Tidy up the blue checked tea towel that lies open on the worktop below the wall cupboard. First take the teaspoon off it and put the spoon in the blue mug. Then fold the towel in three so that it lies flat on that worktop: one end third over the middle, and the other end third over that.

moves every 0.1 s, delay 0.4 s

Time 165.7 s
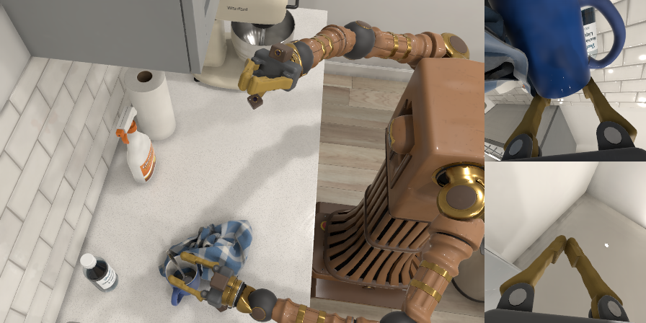C559 R504635362453450427584501446000e580695450 L464755324409501541459499409045e590744283

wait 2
R503512499501501498506
R504518498503501497508 L502519501
R504527497506501495500
R504534495508501494511
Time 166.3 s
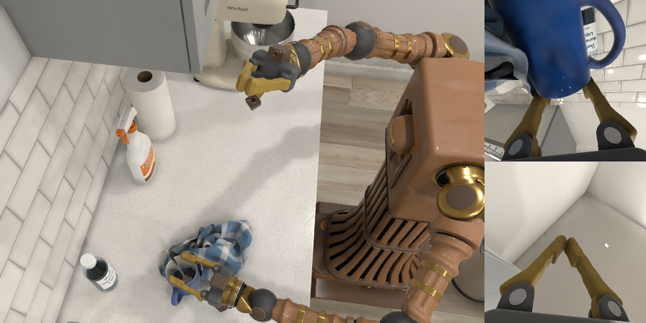C559 R503635362454450427584501446000e580695449 L464755324409501541459499409045e590744283

R505542494510501492500
R507549494513501491516 L502518501
R508555495515501489500
R509560495517500488506e504484524
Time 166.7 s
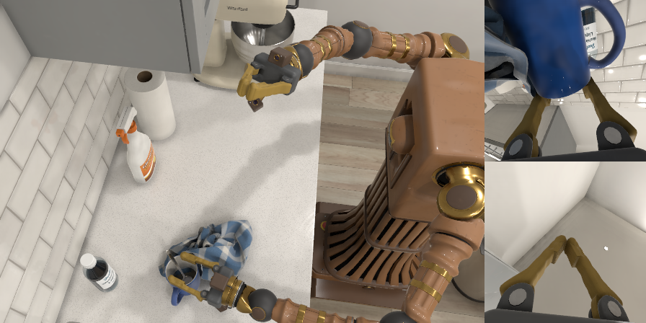C559 R503640361451454426583501445000e579697452 L464755324409501541459499409045e590744283

R509563498518501487500e508477522 L502517501500499497500
R510564500519502486505e512471519
R512564503520502485500e518462514
R513562506520503485505 L502516502
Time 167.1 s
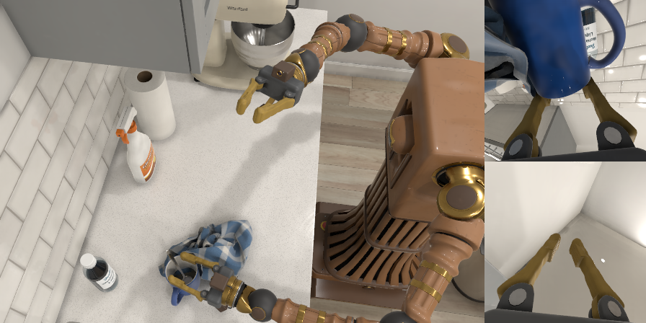C559 R505654360446470421583501444022e577698459 L464755324409502541459499409045e590744283

R513560510520503485500e523460504
R512558512520504485505e518471502 L502515501
R512556513520504486500e510484500
R513556513520504486505e500500501 L502514501
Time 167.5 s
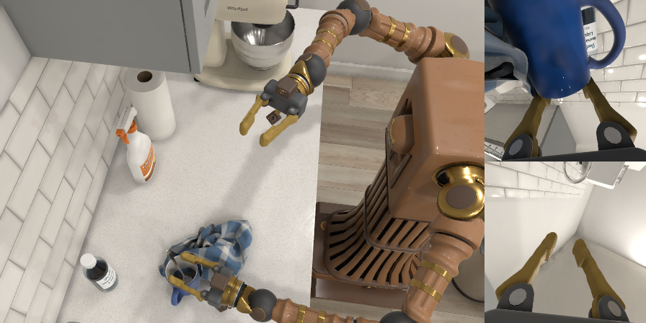C559 R507672361442494419582500442033e580692468 L464755324409501541459499409045e590744283

R512555513520504486500
R510552513519504485503
R509550512518504485500 L502513501
R508549511518504485503
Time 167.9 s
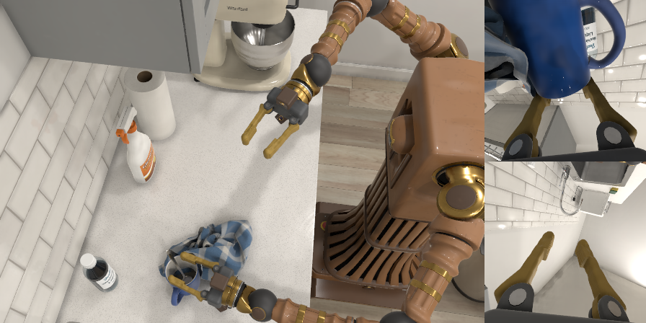C559 R509689365440520423579499438043e588679470 L464755324409501541459499409045e590744283

R507549509518504484500 L502512501500499498500
R506550508517504484500 L502512502
R505549506517504484500 L502511502
R504549506517505484505
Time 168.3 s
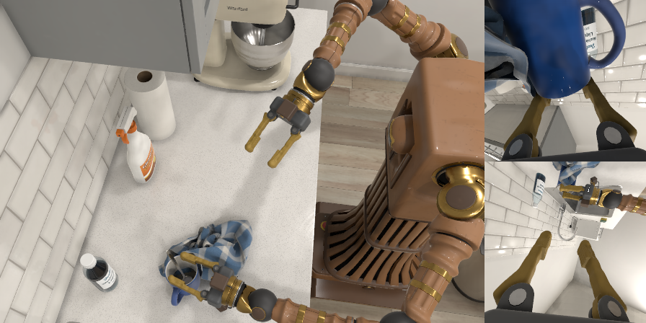C559 R512706370442545432576500435050e588678471 L464755324409501541459499409045e590744283

R504547506517505484500
R504547505517505484500e487528466 L502510502
R503544504515504485500e488529464 L502510502500500498500
R502540503514504486504
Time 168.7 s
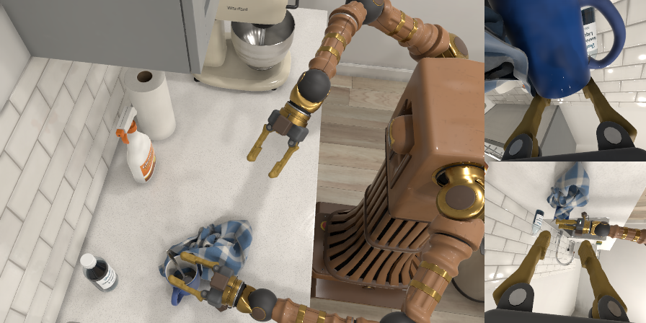C559 R514722373449567446573499431054e585682467 L464755324409501541459499409044e590745283

R502534503512503488500
R502528502510503490500 L503509501
R501522502508502493500
R501518501506502495500
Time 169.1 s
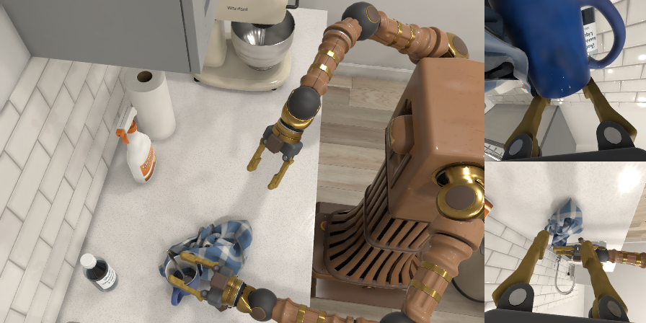C559 R515737374461584462569499428058e582687458 L464755324409501541459499409044e590745283

R501511501504501497500
hold
hold
hold
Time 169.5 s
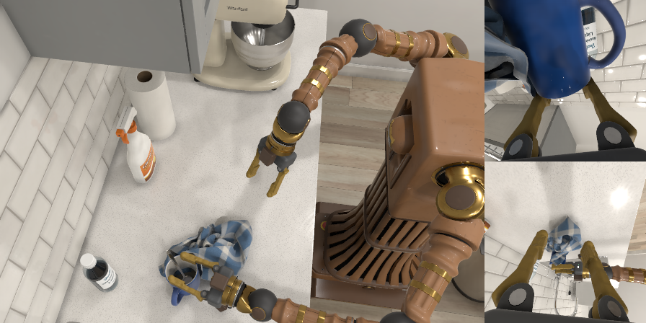C559 R515746375470591473567500426059e581693450 L464755324409501541459499409044e590744283

hold
hold
hold
R503499501
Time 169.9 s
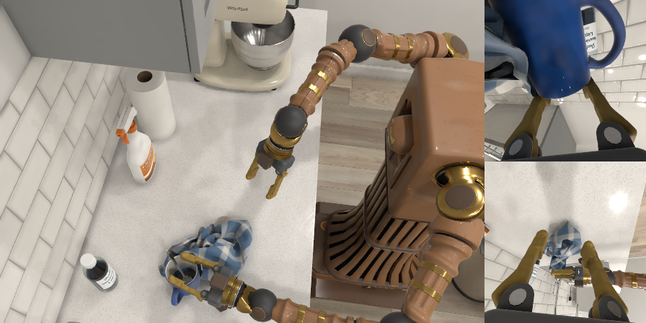C559 R515748375472593475566500425059e581695447 L464755324409501541459499409044e591744283

R504499502
hold
R503499501
hold
hold
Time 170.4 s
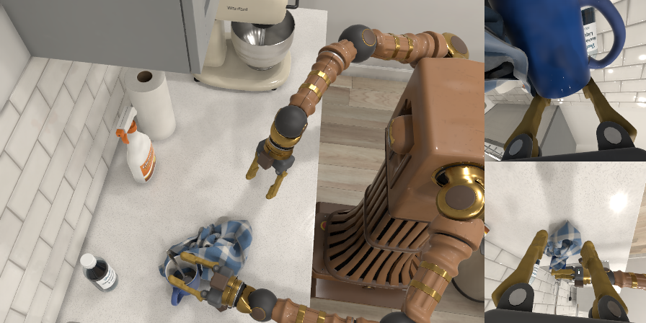C559 R515748375472593475566500425059e581695447 L464755324409501541459499409044e590744283

hold
R501504499499500501500
R500508498498499502500
R498514496497498504500
R496518494495497505500
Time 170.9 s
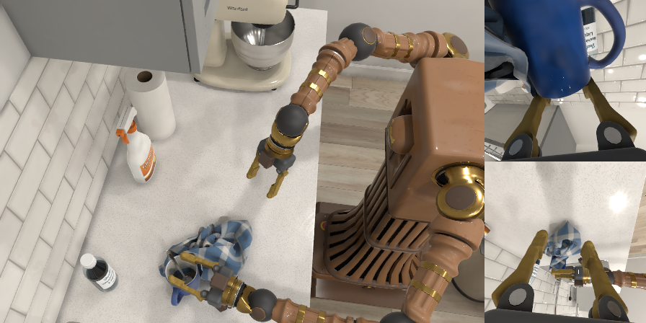C559 R515748376472593475566500425059e581695448 L464755324409501541459499409044e590744283

R494522492494497507500
R494525491493497507500
R493526490492496508500
R493525489492496508500
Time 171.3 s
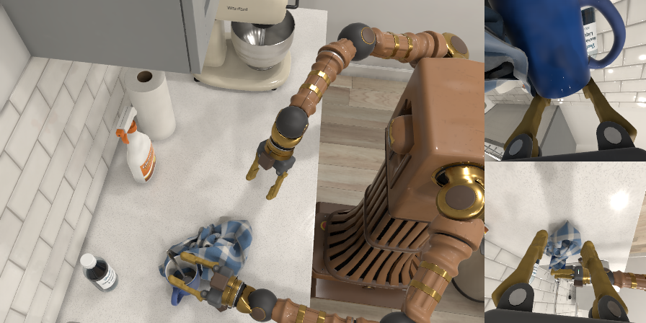C559 R514750375470592473567500426060e580695449 L464755324409501541459499409044e590744283

R493525489492496508500
R494524489492496508500
R496517492e491532502
R499509496e490535504
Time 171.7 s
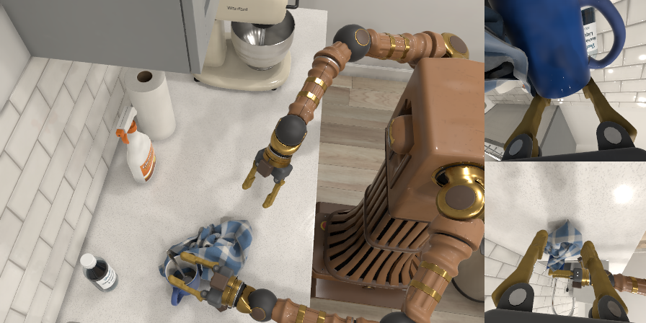C559 R512758372464587466570500428059e578699451 L464755324409501541459499409044e590744283

Re490539505
R502501500e491541505
R501501500500500501503e492543503
R498507497499500501503e495540497
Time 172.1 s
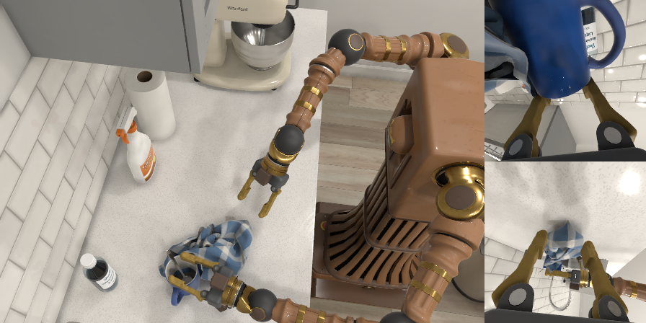C559 R509766369459580457573500432059e576704453 L464755324409501541459499409044e590744283

R495515493498500502503e498536491
R493521489498499502496
R491523486
R490522486
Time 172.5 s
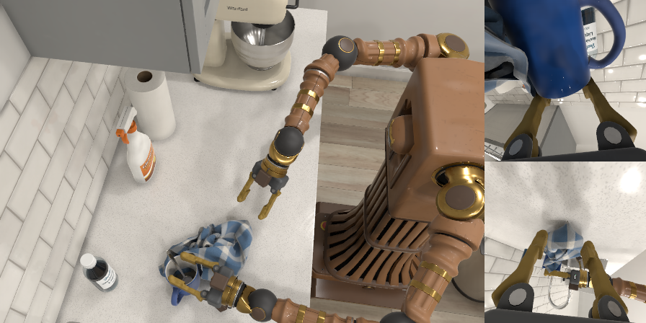C559 R509767368459580456573500432060e573713456 L464755324409501541459499409044e590744283

R492521487
R494517490
R496512493
R498507496
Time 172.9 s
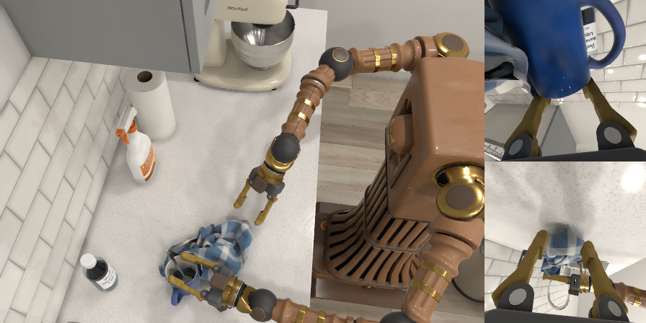C559 R506772365458578454574500433058e573721453 L464755324409501541459499409044e591744283

hold
hold
hold
hold
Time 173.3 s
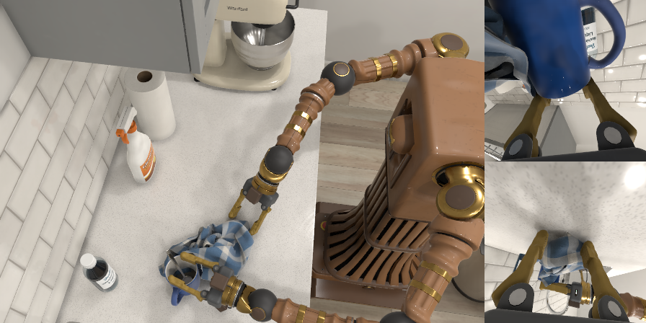C559 R503779361458578454574500433058e574727446 L464755324409501541459499409044e591744283

R503500501500501501490
hold
R502499502500501501495
hold
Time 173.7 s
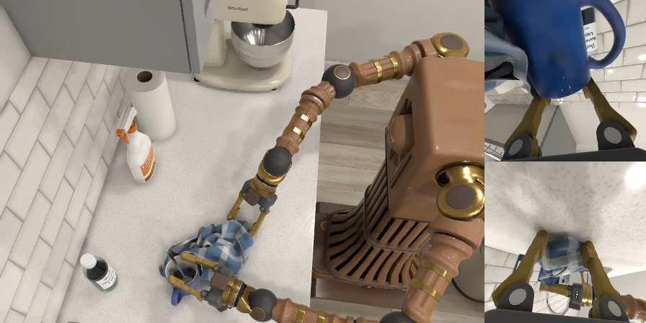C559 R502779361458578454574500433059e575727445 L464755324409501541459499409044e590744283

R502499501500500500500
R503499501500500500490
hold
hold
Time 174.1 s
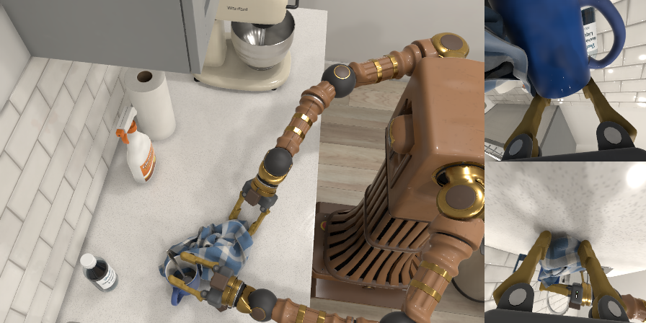C559 R502779361457578454574500432049e574727445 L464755324409501541459499409044e590744283

hold
hold
R503499501
hold
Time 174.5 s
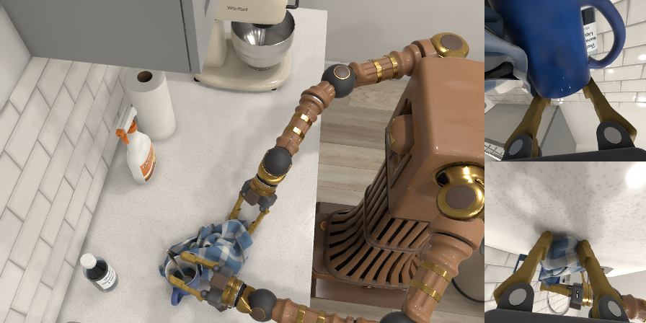C559 R502779361457578454574500432040e574727445 L464755324409501541459499409044e590744283

hold
hold
hold
hold
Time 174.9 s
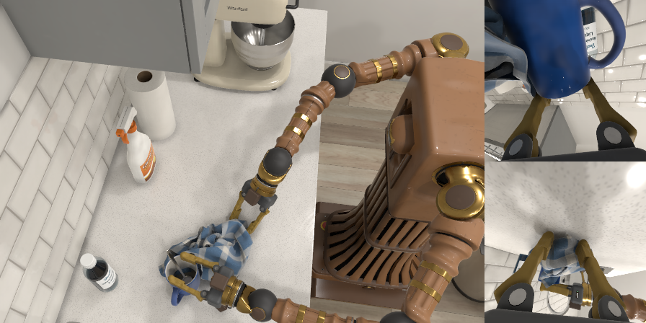C559 R502779361457578454574500432040e574727445 L464755324409501541459499409044e590744283

hold
hold
hold
hold
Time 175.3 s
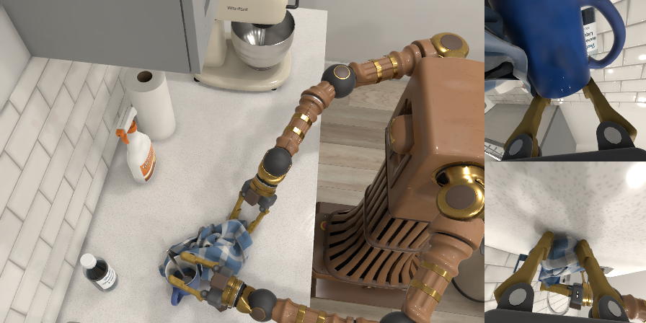C559 R502779361457578454574500432040e574727445 L464755324409501541459499409044e590744283

hold
hold
hold
hold
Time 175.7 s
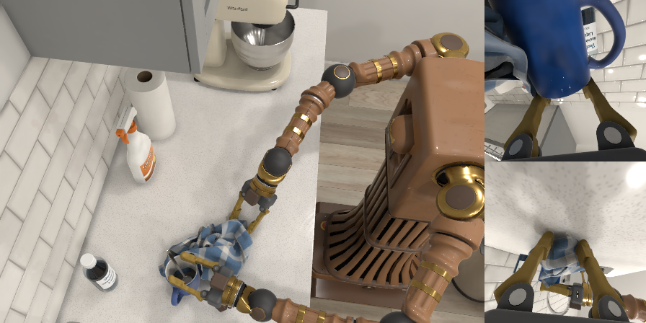C559 R502779361457578454574500432040e574727445 L464755324409501541459499409044e590744283

hold
hold
hold
hold
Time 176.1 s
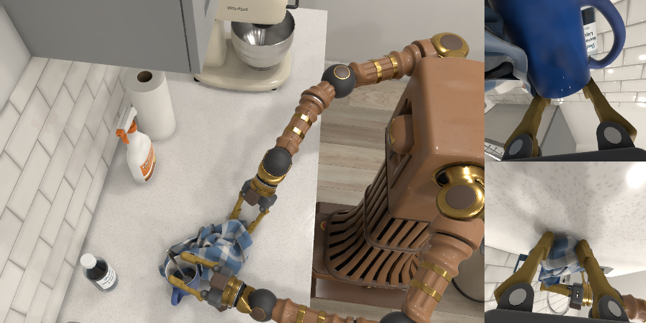C559 R502779361457578454574500432040e574727445 L464755324409501541459499409044e590744283

hold
hold
hold
hold
